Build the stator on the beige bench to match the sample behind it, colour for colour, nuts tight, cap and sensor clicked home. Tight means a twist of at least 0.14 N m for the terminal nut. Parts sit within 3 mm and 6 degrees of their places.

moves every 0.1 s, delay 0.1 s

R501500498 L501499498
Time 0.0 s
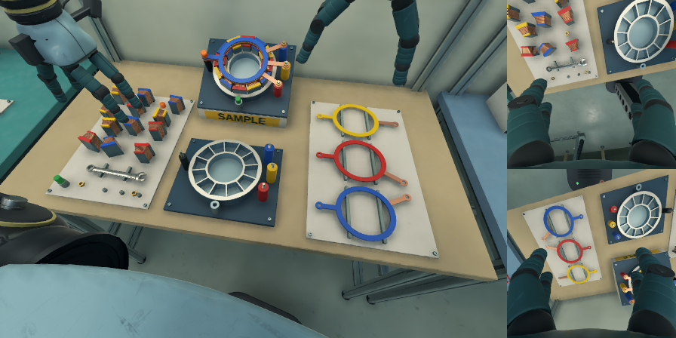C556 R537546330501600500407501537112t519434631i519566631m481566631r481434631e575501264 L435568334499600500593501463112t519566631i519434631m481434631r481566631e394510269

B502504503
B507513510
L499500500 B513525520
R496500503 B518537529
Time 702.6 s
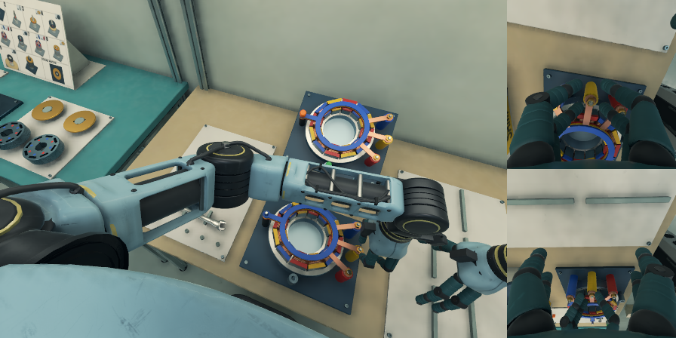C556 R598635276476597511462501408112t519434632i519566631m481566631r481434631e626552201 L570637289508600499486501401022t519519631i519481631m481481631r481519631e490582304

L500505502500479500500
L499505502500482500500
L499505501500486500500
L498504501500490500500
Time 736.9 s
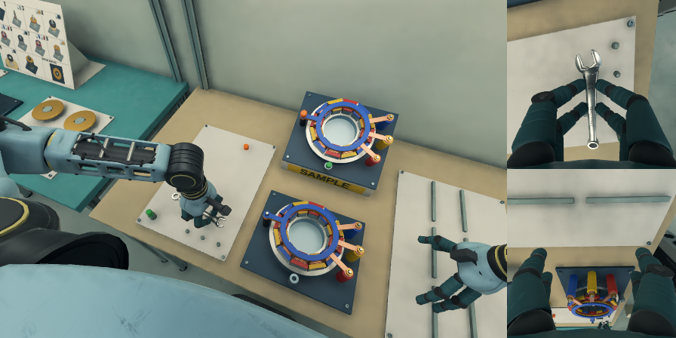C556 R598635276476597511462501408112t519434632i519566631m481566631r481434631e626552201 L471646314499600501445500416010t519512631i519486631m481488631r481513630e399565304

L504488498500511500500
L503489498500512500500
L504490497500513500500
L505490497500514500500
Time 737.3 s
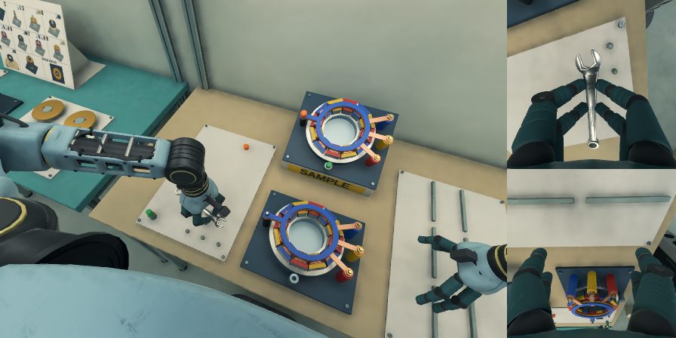C556 R598635276476597511462501408112t519434632i519566631m481566631r481434631e626552201 L473641313500600501434500425010t519512631i519486631m481488631r481512630e400564305

L507491496500515500500
L509491496500516500500t500486494i500524488m500522489
L511491495500517500500
L513491495500519500500
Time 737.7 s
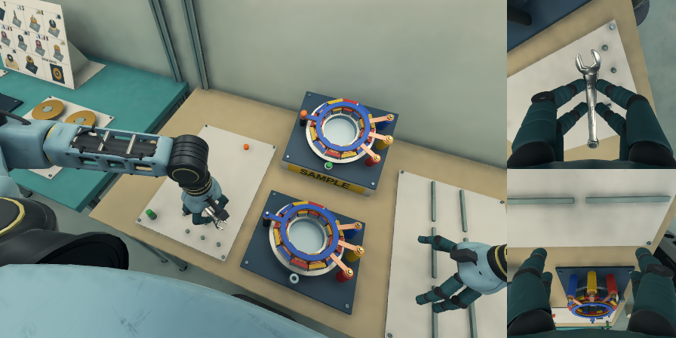C556 R598635276476597511462501408112t519434632i519566631m481566631r481434631e626553201 L475639312500600501422500437010t519512631i519486631m481489631r481513630e401564306

L514491494500521500500
L516490493500522500500
L517490492500523500500
L519490491500524499500
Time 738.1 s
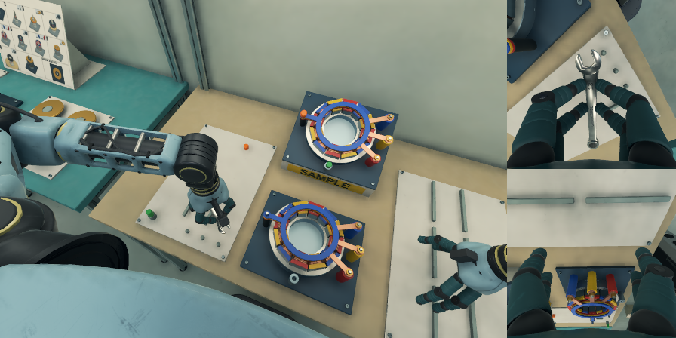C556 R598635276476597511462501408112t519434632i519566631m481566631r481434631e626552201 L480636311500600501410500456010t519512631i519486631m481489631r481513630e405565310

L520491490500525499500
L522492489500526500500e522504516
L522493489500526500500e524504517
L523493490500527500500
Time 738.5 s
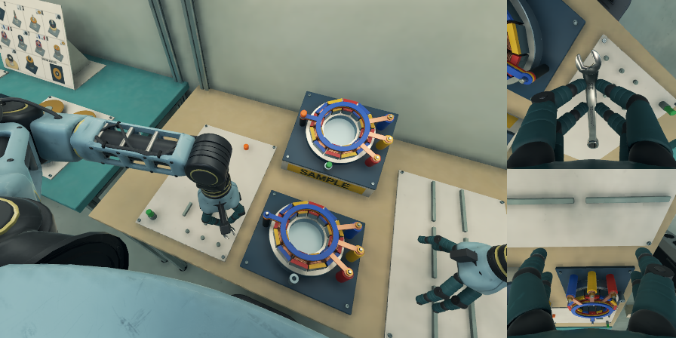C556 R598635276477597511462501408112t519434632i519566631m481566631r481434631e626552201 L487633308500600501402500482010t519512631i519486631m481489631r481513630e411567314

L523493489500527500500
L523493489500527500500
L523493488500527499500
L522494488500527499500
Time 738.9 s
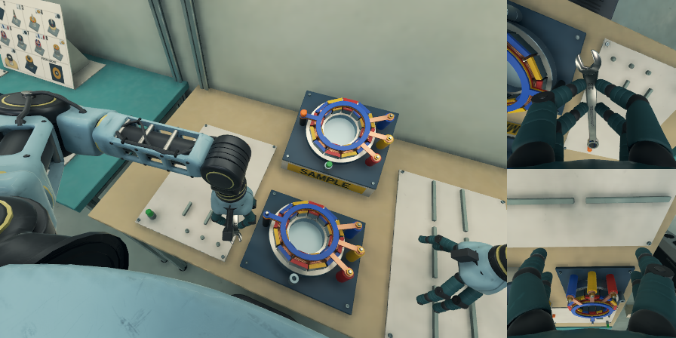C556 R598635276476597511462501408112t519434632i519566631m481566631r481434631e626552201 L493631305500600500400500508010t519512631i519486631m481489631r481512630e417568318

L522495488500528499500
L522496488500527500500
L522496488500527500500
L521497488500526500500
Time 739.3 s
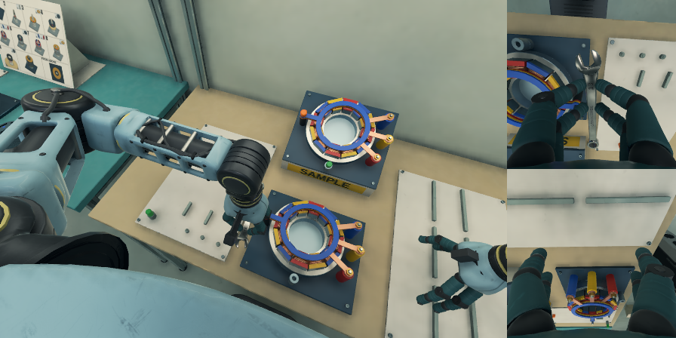C556 R598635276477597511462501408112t519434632i519566631m481566631r481434631e626552201 L501630301501600500408501540010t519512631i519486631m481489631r481512630e428569322

L520498488500526499500
L519498489500525499500
L518498489500524499500
L518498489500524499500
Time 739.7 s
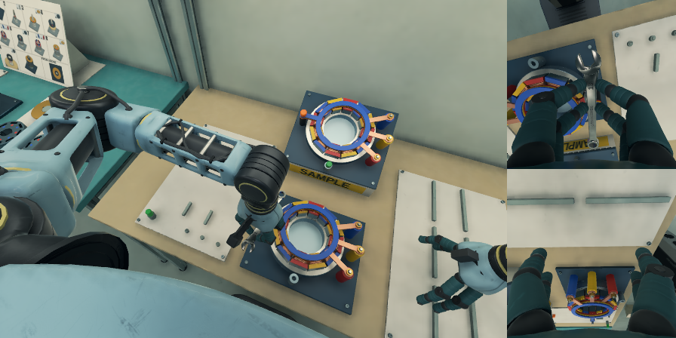C556 R598635276476597511462501408112t519434632i519566631m481566631r481434631e626552201 L508629297501600500423501564010t519512631i519486631m481489631r481512630e436570324

L518499488500524500500
L518499488500524500500
L518499488501524500500e526496503
L517499488501523499500e525496503
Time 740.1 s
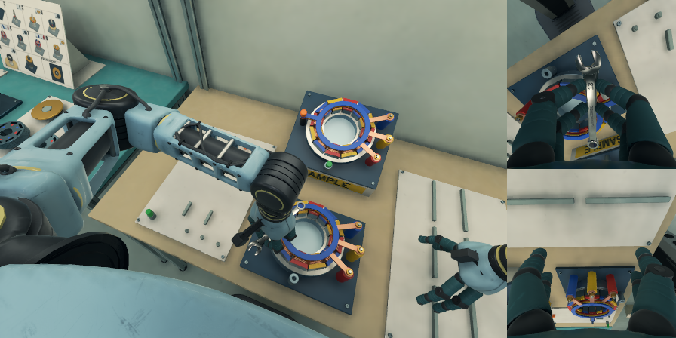C556 R598635276476597511462501408112t519434632i519566631m481566631r481434631e626552201 L514629294500600500442501581010t519512631i519486631m481489631r481512630e444570325

L517499488500523499500e524496502
L516500488500523499500
L516500489500523499500
L517500489500523500500
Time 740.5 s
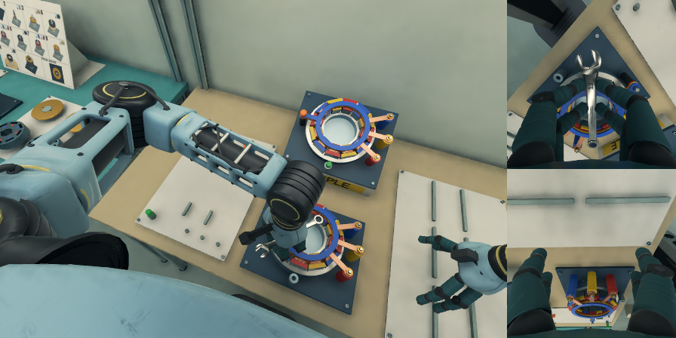C556 R598635276476597511462501408112t519434632i519566631m481566631r481434631e626552201 L518629291501600500461501592009t519512631i519486631m481489631r481512630e449569326

L517500489500524500500
L517501489500524500500
L517501489500523499500
L517501489500523499500
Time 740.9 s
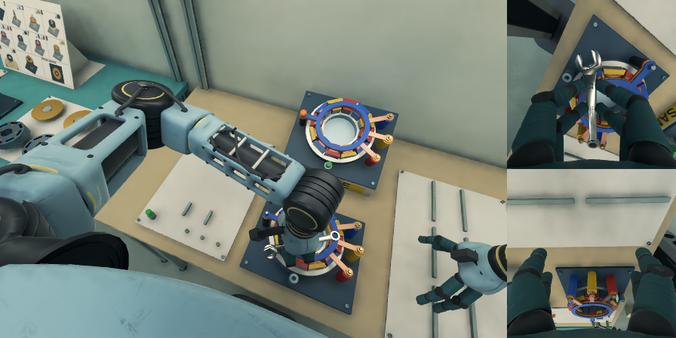C556 R598635276476597511462501408112t519434632i519566631m481566631r481434631e626552201 L525630287500600499489501599009t519512631i519486631m481489631r481512630e459569325

L518501488500523499500
L518501488500523499500
L519501488500523499500t500487495m500522488
L518502488500523500500
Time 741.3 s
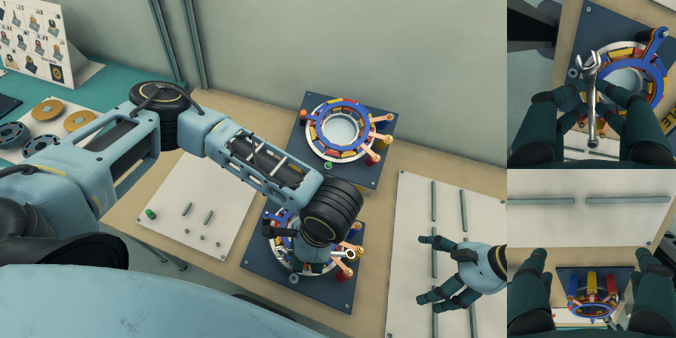C556 R598635276476597511462501408112t519434632i519566631m481566631r481434631e626552201 L531630284501600499514501599010t519512631i519486631m481489631r481512630e466569324

L518502488500523500500
L517502488500523500500
L517502488500523499500
L516503487500523499500
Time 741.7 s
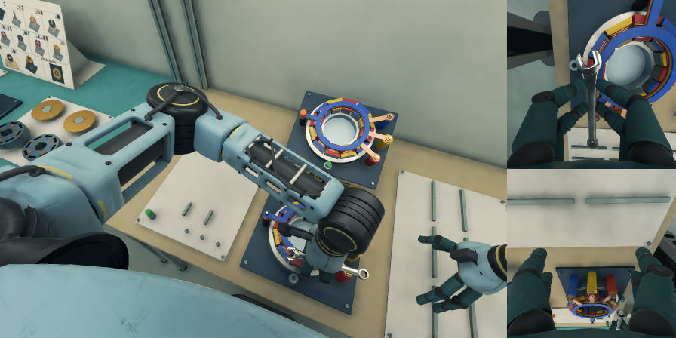C556 R598635276476597511462501408112t519434632i519566631m481566631r481434631e626552201 L536631281500600499535501594010t519512631i519487631m481489631r481513630e471568322

L516503486500524499500
L517503487500523499500
L517504488500523499500
L516504488500522499500
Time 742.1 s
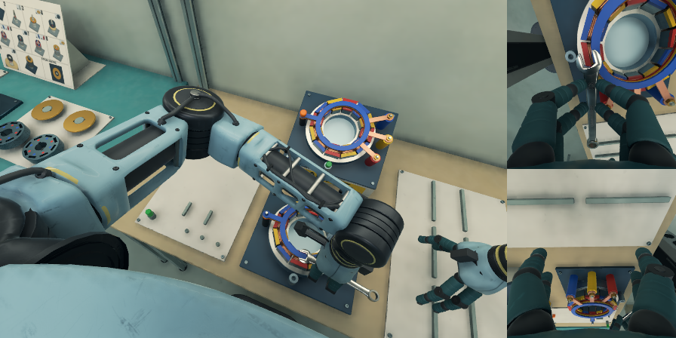C556 R598635276476597511462501408112t519434632i519566631m481566631r481434631e626552201 L542632277500600499560501580010t519512631i519487631m481489631r481513630e479568319

L514504489500520499500
L512503490500517499500
L510503492500514499500
L507502494500510500500
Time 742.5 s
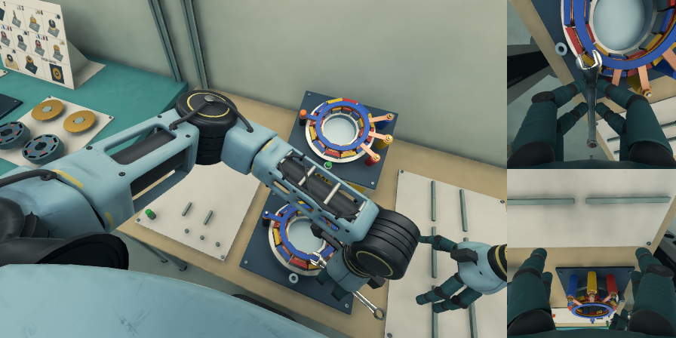C556 R598635276476597511462501408112t519434632i519566631m481566631r481434631e626552201 L546634274500600499575501567010t519512631i519487631m481489631r481513630e484568317

L504502495500507500500
L502501497
L500500498500502499500
hold
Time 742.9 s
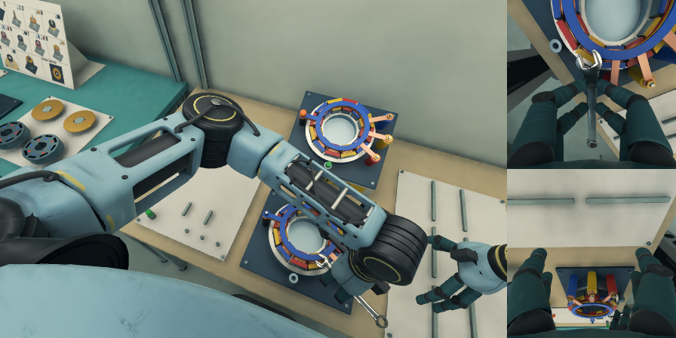C556 R598635276476597511462501408112t519434632i519566631m481566631r481434631e626552201 L548634273500600499578501562010t519512631i519487631m481489631r481513630e485568315

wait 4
L498499500
hold
hold
hold
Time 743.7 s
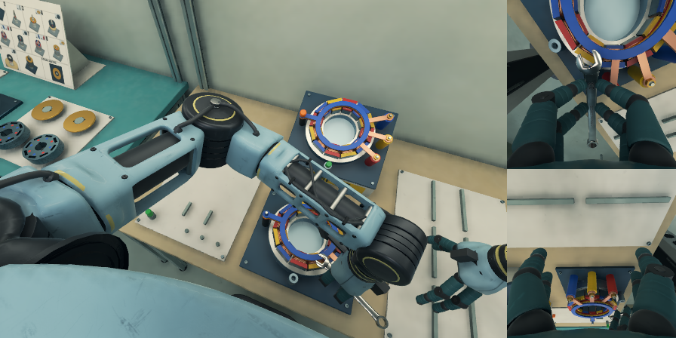C556 R598635276476597511462501408112t519434632i519566631m481566631r481434631e626552201 L548634273500600499579501562010t519512631i519487631m481489631r481513630e485568316

B500499500
B500492500
B500479500
B500467500
L504500497501501501500 B500459500
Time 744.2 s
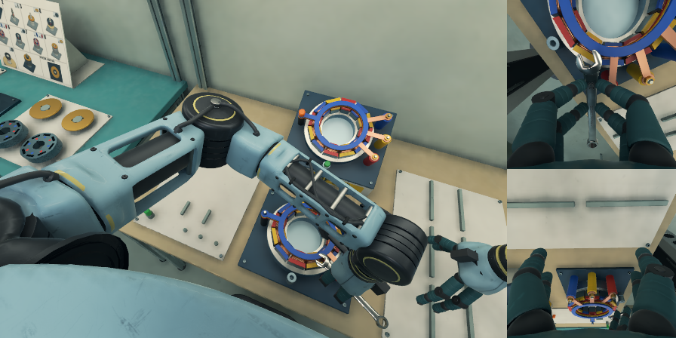C556 R599634275477597510462501408112t519434632i519566631m481566631r481434631e630552199 L549634272501600498579500562010t519512631i519487631m481489631r481513630e490568314

B500459500
B500465500
L496499500500500500500 B500477500
hold
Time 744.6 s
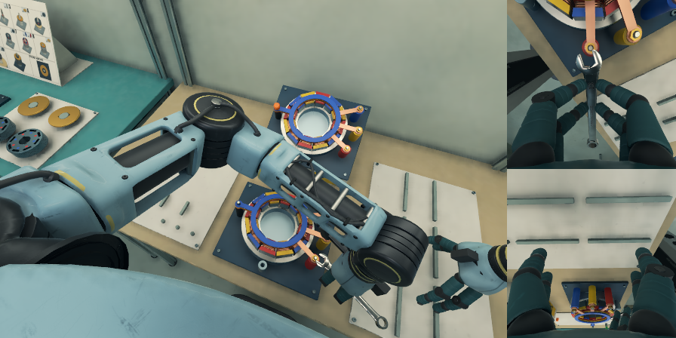C556 R597636276476596511462501408112t519434632i519566631m481566631r481434631e624552202 L547634273499600499579501561010t519512631i519487631m481489631r481513630e483568316

hold
hold
hold
hold
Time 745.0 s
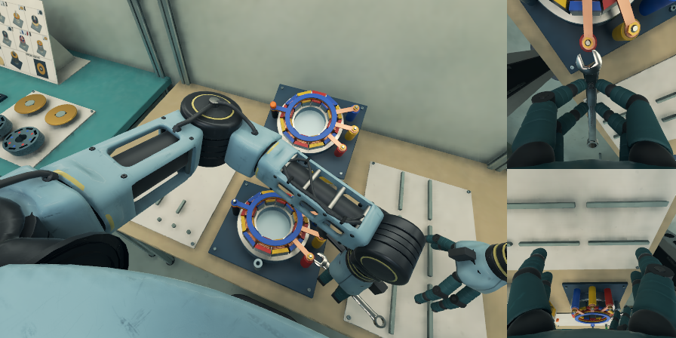C556 R597634276477597511462501408112t519434632i519566631m481566631r481434631e627552201 L548634273500600499579501561010t519512631i519487631m481489631r481513630e486568315

hold
hold
hold
hold
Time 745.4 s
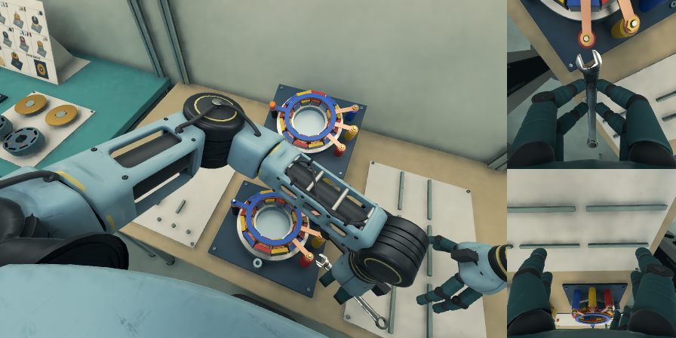C556 R597635276476597511462501408112t519434632i519566631m481566631r481434631e625552202 L547634273499600499579501561010t519512631i519487631m481489631r481513630e485568316

hold
hold
hold
hold
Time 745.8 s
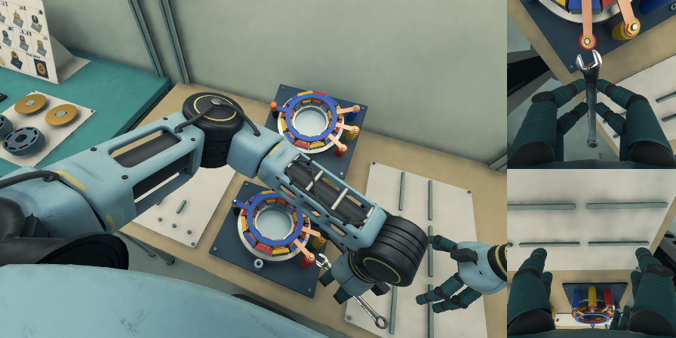C556 R598635276476597511462501408112t519434632i519566631m481566631r481434631e626552201 L548634273500600499579501561010t519512631i519487631m481489631r481513630e486568315

hold
L498501500
L499503501
L500505501500499500500
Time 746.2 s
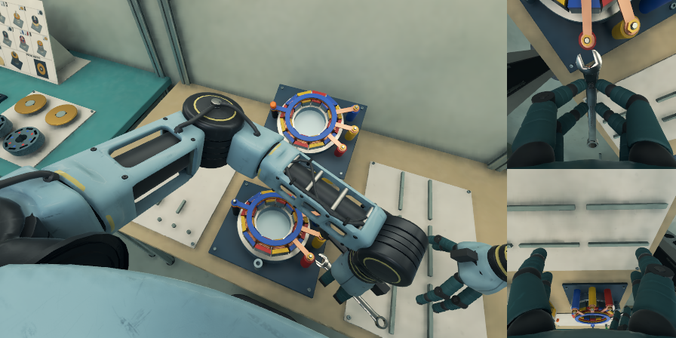C556 R598635276476597511462501408112t519434632i519566631m481566631r481434631e626552201 L548634273500600499579501561010t519512631i519487631m481489631r481513630e485568315

L500507501
L500509501500498500500
L500510501
L500510501
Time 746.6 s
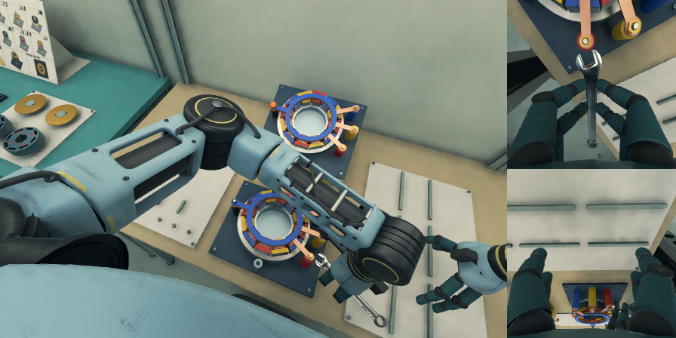C556 R598635276476597511462501408112t519434632i519566631m481566631r481434631e626552201 L548636273499600499578501562010t519512631i519487631m481489631r481513630e485569315

L499510500
L499510500
L499509499
L499507499
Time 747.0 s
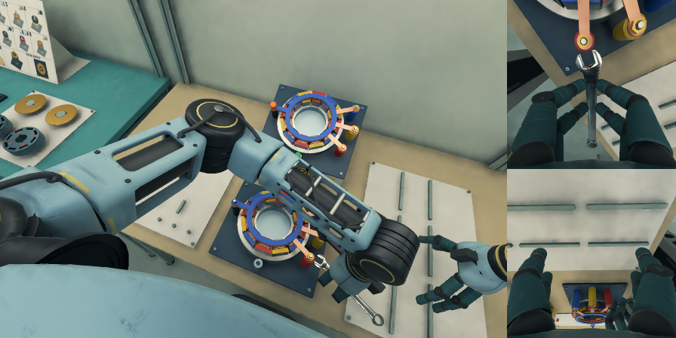C556 R598635276476597511462501408112t519434632i519566631m481566631r481434631e626552201 L548640273499600499578501563010t519512631i519487631m481489631r481513630e486571314

L499505499
hold
L498502500
hold
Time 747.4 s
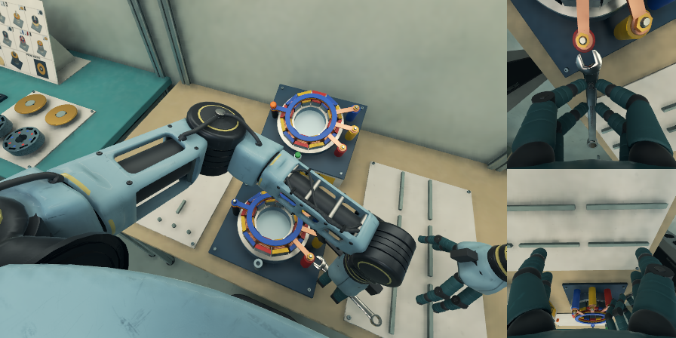C556 R598635276476597511462501408112t519434632i519566631m481566631r481434631e626552201 L548642273499600499578501563010t519512631i519487631m481489631r481513630e486571314

hold
hold
L498499500
L497499501
L496499502
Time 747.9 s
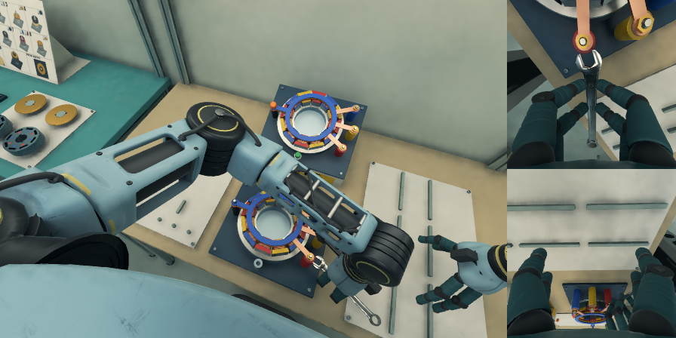C556 R598635276476597511462501408112t519434632i519566631m481566631r481434631e626552201 L548642274499600499578501563010t519512631i519487631m481489631r481513630e485572314

L495499502
L495499502
L495499502
L495500502
